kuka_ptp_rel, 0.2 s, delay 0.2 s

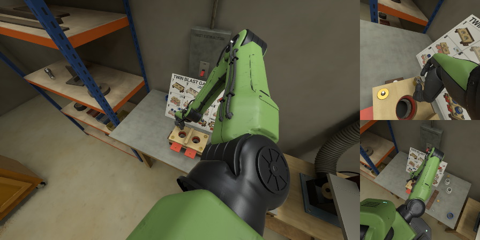R joints -61 115 120 -42 141, 397 -386 85, 2 10 -100, 90 -44 -3, 14, tips 17 26 107, 17 67 108, 6 43 74, -10 40 66. Torso joints 805. Base. Head -49 52. Camera 100 -57 694, 41 -47 -78, -75 -66 0

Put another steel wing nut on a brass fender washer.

PTP_REL {A1 -0.46, A2 0.71, A3 -0.11, A4 -0.02, A5 0.70}
GRIP(14.4)
SET_torso({t1 20.2})
